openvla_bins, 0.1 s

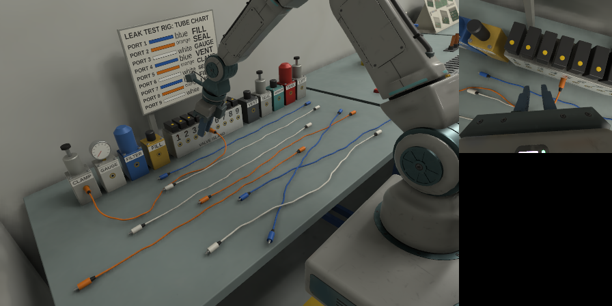R -81 -73 930, -26 70 67, 46 -52 72, 23. Base. Camera 1353, -12 -84 -52

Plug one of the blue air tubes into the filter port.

121 133 121 125 113 118 54 128 128 128
